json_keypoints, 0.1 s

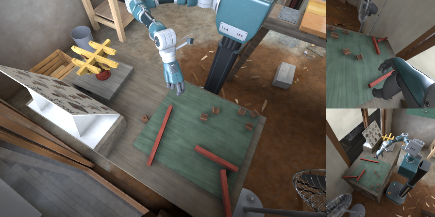R 447 -63 1029, -4 3 -100, 58 81 0, 56, tips 15 11 125, 24 82 125, 6 82 125, -10 40 66, -22 39 59. Base. Camera 870 167 1707, -38 -28 -88, -59 81 0
{"arm": {"points": [452.0, -65.8, 1149.2, 425.1, -93.5, 1029.4, 469.5, -31.6, 1029.3], "thumb": [15.0, 10.9, 124.6], "index": [24.0, 82.0, 125.0], "middle": [6.0, 82.1, 125.3], "ring": [-10.1, 40.2, 66.2], "little": [-21.5, 38.7, 59.3]}, "base": [0.0, 0.0, 0.000]}

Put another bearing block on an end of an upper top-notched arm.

{"arm": {"points": [430.6, -14.4, 1129.9, 413.0, -48.4, 1010.0, 439.1, 22.8, 1009.9], "thumb": [15.0, 11.0, 124.6], "middle": [6.0, 82.3, 125.3], "ring": [-10.1, 40.2, 65.7], "little": [-21.3, 38.6, 59.3]}, "base": [0.1, 0.0, 0.000]}
